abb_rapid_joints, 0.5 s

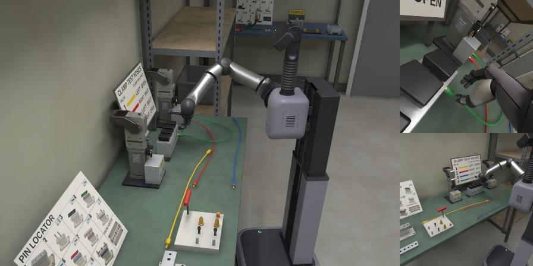R joints 119 29 44 94 91 90 -20, 518 -204 938, 17 -3 -99, -21 -98 0, 24, tips 12 21 105, 20 58 106, 6 58 105, -9 34 55. Torso joints 770. Base. Camera 548 1599 1893, -6 -88 -48, -100 6 1
MoveAbsJ [118.6,28.7,44.0,94.4,91.4,89.8,-19.8], vmax, fine, tool0;
g_MoveTo 23.8;
Set_thumb [12.3,21.1,104.5];
Set_index [20.1,57.5,105.6];
Set_middle [5.6,57.6,105.4];
Set_ring [-8.6,34.0,54.9];
Set_torso [769.8];
Set_base [0.0,0.0,0.0];

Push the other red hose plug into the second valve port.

MoveAbsJ [129.1,31.0,39.6,121.9,69.7,92.3,19.4], vmax, fine, tool0;
g_MoveTo 23.5;
Set_thumb [12.4,20.5,104.3];
Set_index [20.1,57.9,105.8];
Set_middle [6.0,58.1,105.1];
Set_ring [-8.6,33.9,54.9];
Set_base [0.1,0.1,0.0];
